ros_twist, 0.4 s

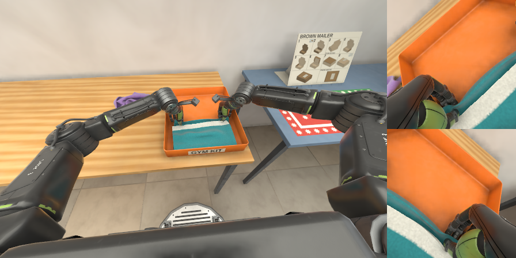R 541 -197 22, -19 6 -98, 98 7 -19, 3, tips 17 41 122, 21 59 125, 4 59 124, -13 55 122, -28 57 109. L 534 22 21, -19 -4 -98, -98 10 18, 2, tips 17 -42 122, 21 -60 126, 5 -59 125, -12 -54 122, -28 -56 109. Base. Head -5 52. Camera 98 -8 526, 61 -5 -79, -9 -100 0

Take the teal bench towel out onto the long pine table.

right_twist: {linear: {x: -0.003, y: 0.001, z: 0.063}, angular: {x: -0.01, y: -0.08, z: 0.04}}
right_gripper: {position: 0.000}
right_thumb: {thumb_x: -0.002, thumb_y: 0.005, thumb_z: -0.001}
right_index: {index_x: -0.001, index_y: -0.003, index_z: -0.002}
right_middle: {middle_x: -0.001, middle_y: -0.005, middle_z: -0.001}
right_ring: {ring_x: 0.000, ring_y: 0.000, ring_z: 0.000}
right_little: {little_x: 0.000, little_y: -0.002, little_z: 0.000}
left_twist: {linear: {x: -0.002, y: -0.003, z: 0.064}, angular: {x: 0.00, y: -0.07, z: 0.02}}
left_gripper: {position: 0.000}
left_thumb: {thumb_x: 0.000, thumb_y: 0.000, thumb_z: 0.000}
left_index: {index_x: 0.000, index_y: 0.000, index_z: 0.000}
left_middle: {middle_x: -0.001, middle_y: 0.003, middle_z: 0.000}
left_ring: {ring_x: 0.000, ring_y: 0.000, ring_z: 0.000}
left_little: {little_x: 0.000, little_y: 0.002, little_z: 0.000}
cmd_vel: {linear: {x: 0.000, y: 0.000}, angular: {z: 0.000}}
head: {pan: 0.00, tilt: 0.00}
